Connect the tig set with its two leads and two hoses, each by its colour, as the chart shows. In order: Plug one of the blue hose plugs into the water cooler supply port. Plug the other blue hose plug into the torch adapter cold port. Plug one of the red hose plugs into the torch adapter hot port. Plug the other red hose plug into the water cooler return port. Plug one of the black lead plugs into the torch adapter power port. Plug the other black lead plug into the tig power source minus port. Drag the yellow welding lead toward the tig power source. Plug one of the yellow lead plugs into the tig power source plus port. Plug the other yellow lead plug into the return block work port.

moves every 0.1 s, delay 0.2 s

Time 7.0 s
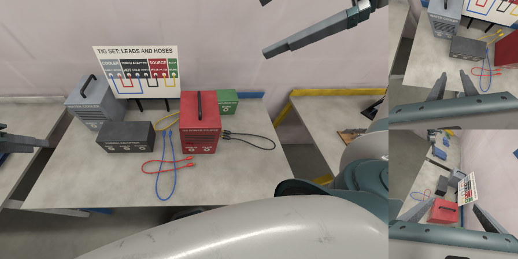C555 R535534343429564530504460592128e636557324 L369609310506592538594482528043e333558206 E484555

B503515496
B505524493
B507533490
B508541488
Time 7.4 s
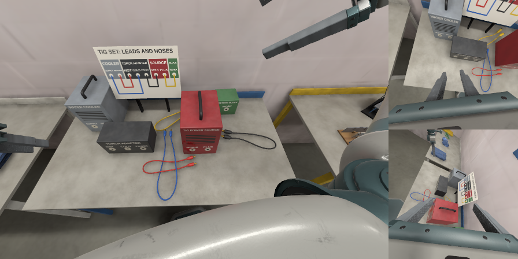C555 R535534344429563530504460592128e634557324 L368609310505592538594483528043e331558206 E484555

B509547487
B510553485
B512558483
B513563481
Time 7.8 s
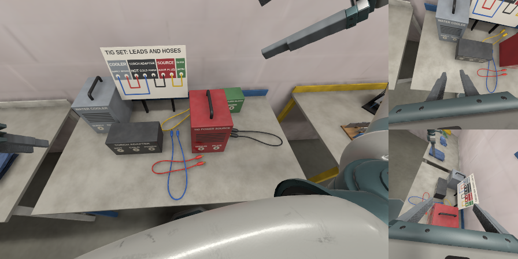C555 R535534344429564530504460592128e636557324 L369609310506592538594482528043e333558206 E484555

B514566480
B514569480
B514571479
B514572479
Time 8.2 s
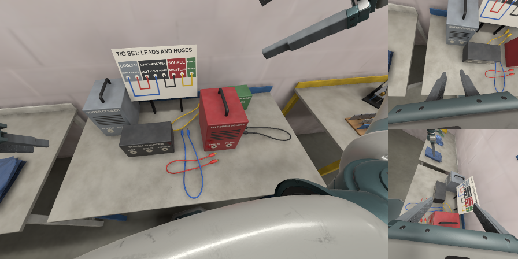C555 R535534344429564530504460592128e636557324 L369609311506592538594483528043e333558207 E484555

B515571479
B515570480
B514567480
B513564481
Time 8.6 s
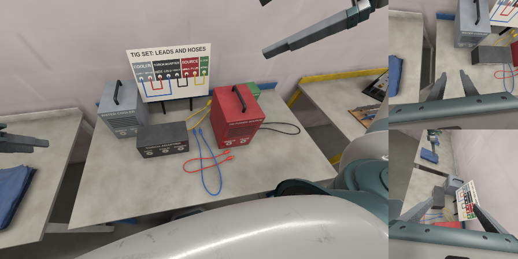C555 R535534344429564531504460592128e640557325 L369609311506592538594482528043e337558206 E484555

B512559482
B511554484
B509548486
B508542488
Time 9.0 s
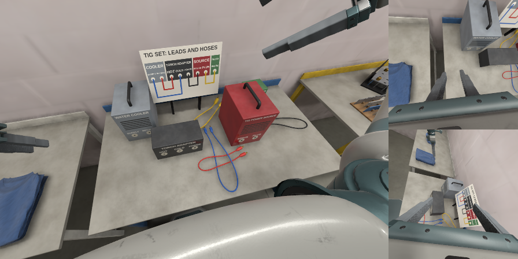C555 R535534343429564531504460592128e637557324 L369610310506592538594482528043e334558207 E484555

B507535490
L503498499 B505527492
B503518495
B502510497
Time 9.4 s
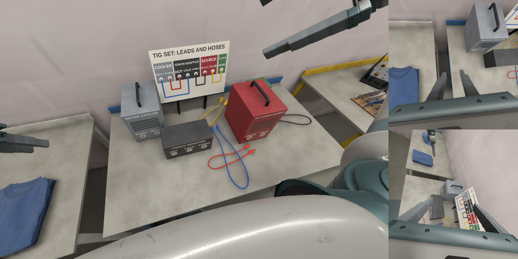C555 R536534344429564530504460592128e639557324 L370610310506592538594482528043e335558206 E484555

hold
hold
hold
hold
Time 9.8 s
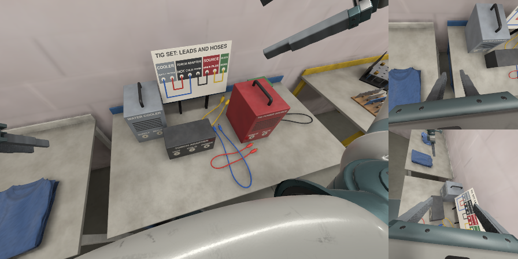C555 R536534343429564530504460592128e637557323 L369609310506592538594482528043e333558207 E484555

hold
hold
hold
hold
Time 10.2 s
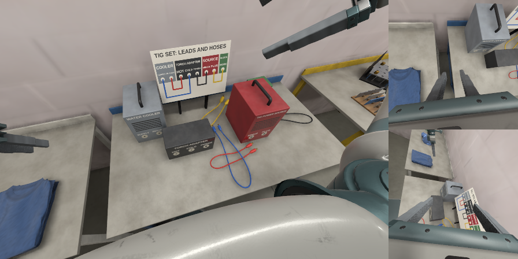C555 R535534344429564530504460592128e637557324 L369609310506592538594482528043e333558206 E484555

hold
E502499
E518494
E542487
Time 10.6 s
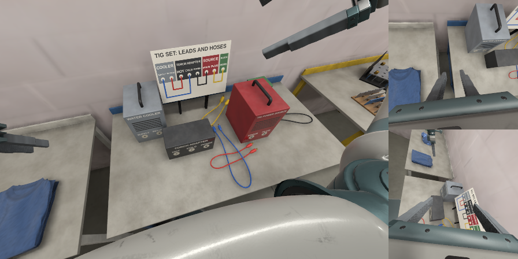C555 R535534343429564531504460592128e636557323 L369609310506592538594482528043e333558207 E484555

E562481
E561481
E542487
hold
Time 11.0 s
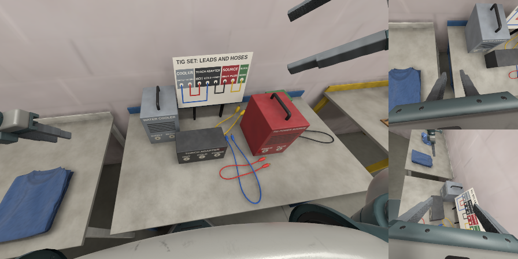C552 R556535333437564544522460589128e652558293 L387610334513592536598482509043e331559239 E496551

hold
hold
hold
hold
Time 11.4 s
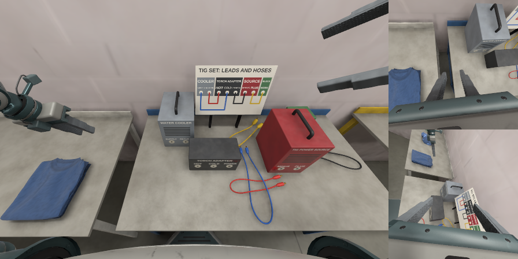C550 R564535328440564549529460587128e656558281 L395611342516592535598482501043e332559252 E500550

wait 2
R499500498500499500500
R495500497500497501500
R490500495500494502500e499503502
R485500492500491503500e500501499
R479500489501488504500e501501497
R475499486501485505500e500504500
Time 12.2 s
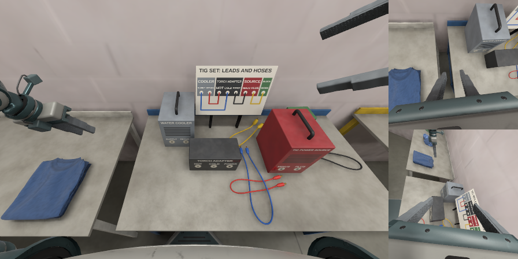C550 R562536327438563546526461588128e655558281 L395611342516592535598482501043e332559252 E500550

R470498484501483507500e500504500
R467495482501481510500e499507501
R464493480502480513500e499507499
R463488479502479515500e501510499
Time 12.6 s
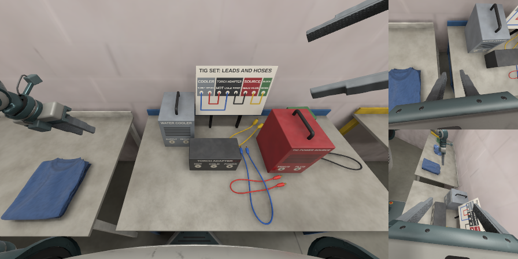C550 R553536323427559535513461591128e655559281 L395611342516592535598482501043e332559252 E500550

R464484478502479518500e500508498
R465479480502480521500e500508498
R468474483502482524500e500511498
R471469488502485527500e500512498
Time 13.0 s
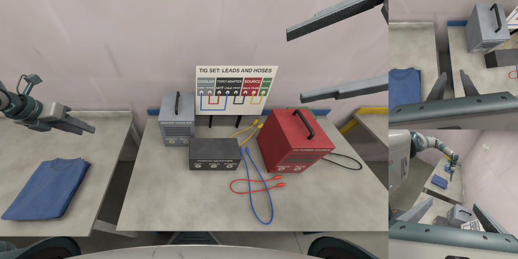C550 R541532317412545517498460592128e656562281 L395611342516592535598482501043e332559251 E500550

R476464495501489529500e500512498
R482462505501493531500e500511497
R488462516500499532500e500512496
R495465528498505532500e501513494
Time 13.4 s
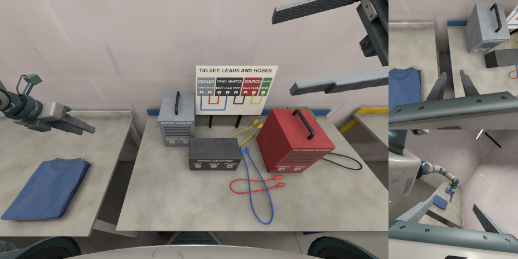C550 R531522314401516502495457590128e655564280 L395611342516592535598482501043e332559252 E500550

R501470541496510530500e501511495
R507479554494516528500e500511496
R513491565492521524500e500512496
R519506574489526520500e500513495
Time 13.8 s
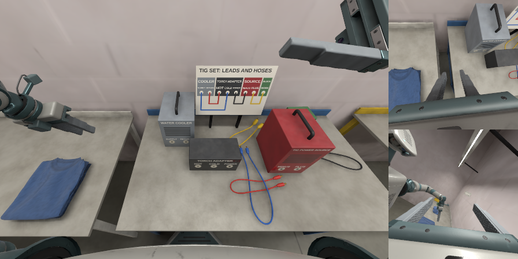C550 R529511323402481507514460591128e656568278 L395611342516592535598482501043e332559251 E500550

R524522579487529514500e501512494
R527540581485531508500e500511495
R530558579483532502500e501510494
R532574574480532496500e501508494
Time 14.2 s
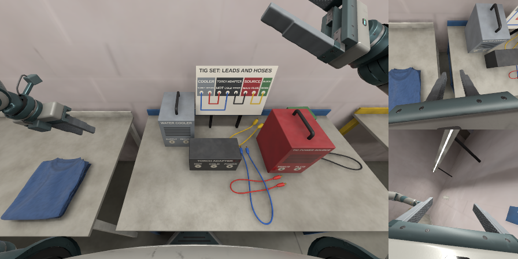C550 R535513348414464536546477586128e656572276 L395611342516592535598482501043e332559251 E500550

R533589565478531491500e501507494
R534600554477529486500e500508495
R534607541476525483500e500508495
R534611527475522480500e500507495
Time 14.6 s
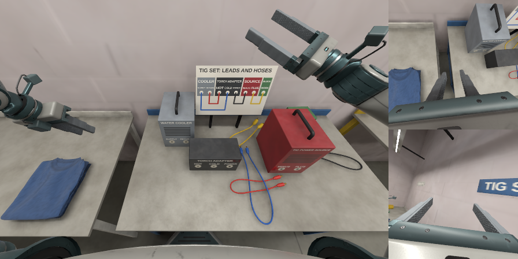C550 R545537372433478571573491567128e656575274 L395611341516592535598482501043e332559251 E500550

R533612513474518478500e500507495
R532609501474514477500e500505496
R530604491475511477500e500505497
R528595483476507478500e500504497
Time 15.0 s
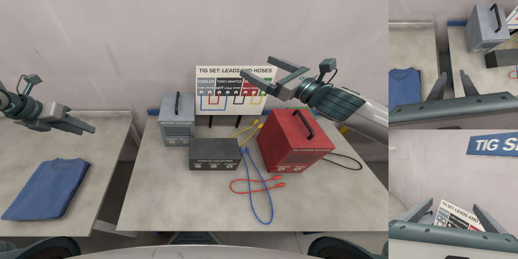C550 R556574382451513586586490550128e656578272 L395611341516592535598482501043e332559251 E500550

R525586477477505479500e500505498
R523576473479503481500e499504499
R520564472481501483500e499503500
R517553473483500486500e499503500
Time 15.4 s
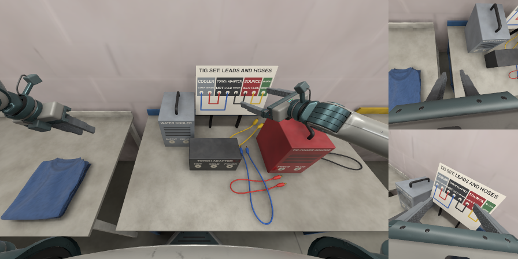C550 R565605377466546582586481547128e656579270 L395611342516592535598482501043e332559251 E500550

R514541476486499488500e499504500
R511531480489499491500e499502501
R507521485493500494500
R504511491496500497500
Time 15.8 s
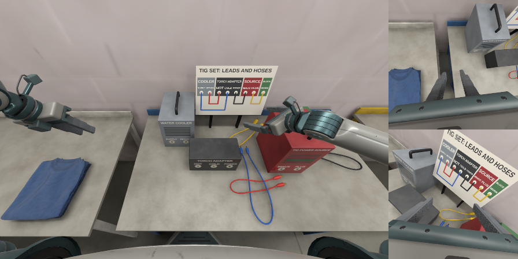C550 R571623369475565572583477551128e656580270 L395611342516592535598482501043e332559251 E500550

hold
hold
hold
hold
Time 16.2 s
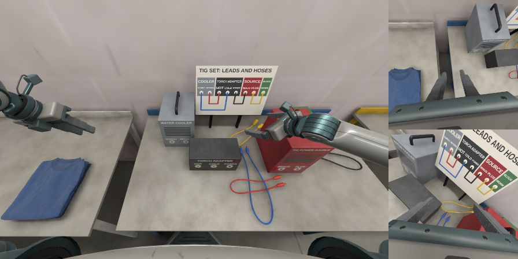C550 R572627366477569568582476552128e656580270 L395611342516592535598482501043e332559251 E500550

hold
hold
R500498498
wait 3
R501499499500500500460
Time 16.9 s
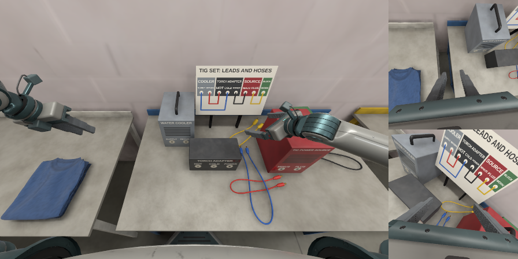C550 R572627366477569568582476552128e656580270 L395611342516592535598482501043e332559252 E500550

R501499499500500500460
R501499499500500500460
R500499499500500500460
R500499499500500500465
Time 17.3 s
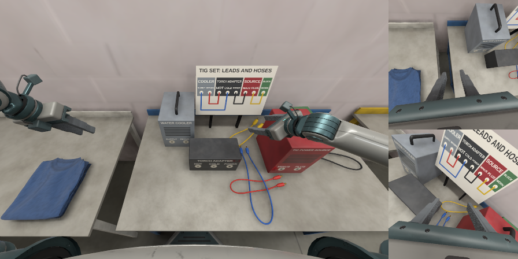C550 R572627366477569568582476552074e656580270 L395611342516592535598482501043e332559251 E500550

hold
hold
R501510500
R501527504
R501545507
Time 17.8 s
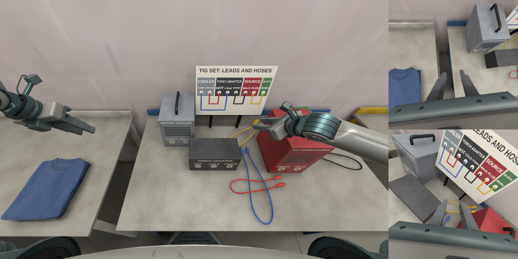C550 R572627366477569568582476552039e656580270 L395611342516592535598482501043e332559251 E500550

R500557510
R501564511
R501567512
R501567512
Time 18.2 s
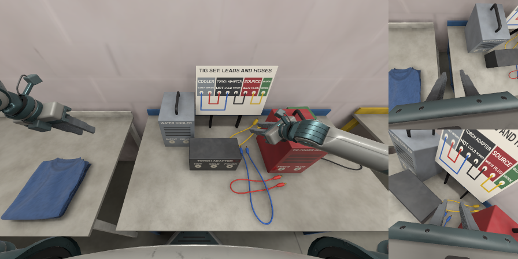C550 R572641369477570568582476552039e654588270 L395611342516592535598482501043e332559252 E500550

R500567511
R500567510
R501567509
R501562506
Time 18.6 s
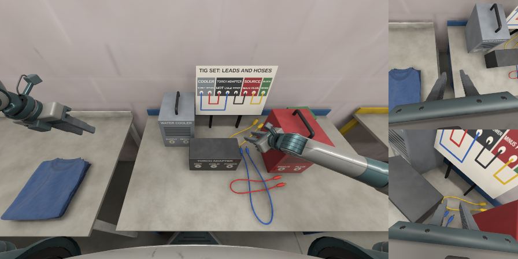C550 R572666374477570568582476552039e648599271 L395611342516592535598482501043e332559251 E500550

R501555503e481533498
R500540501e485526497
R500523500e490517498
R501509499e495507500
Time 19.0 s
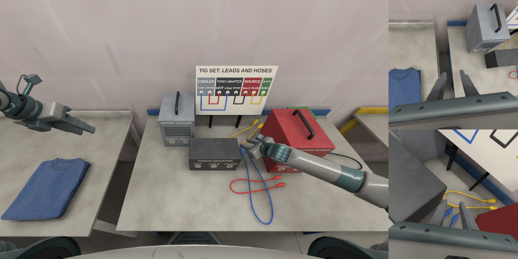C550 R573684376477569568582476552039e643609271 L395611341516592535598482501043e332559251 E500550

Re498502501
hold
hold
R500482499
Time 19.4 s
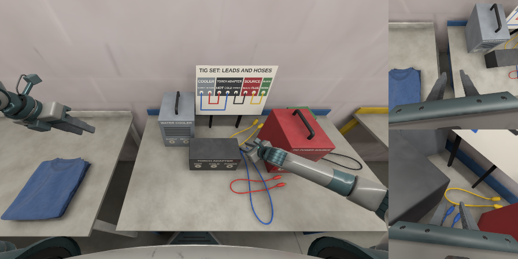C550 R573688376477569568582476552039e642611271 L395611342516592535598482501043e332559251 E500550

R500464499
R500445499
R500437499
R500433499
R501431499
